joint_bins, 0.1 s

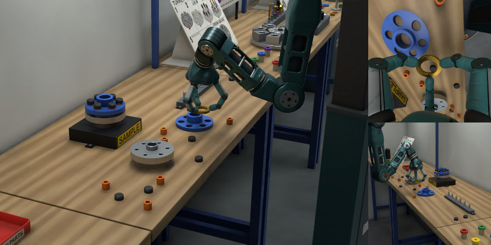R joints -37 -2 135 -41 -111 -132, 331 102 78, 0 -1 -100, -83 56 -1, 45, tips 0 -32 138, 26 15 136, -26 15 137. Torso joints 725. Base. Camera -645 1513 760, 55 -74 -39, -80 -60 1

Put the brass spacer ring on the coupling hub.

114 136 119 125 125 131 51 128 128 128 128 128 129 128 128 128 128 128 128 128
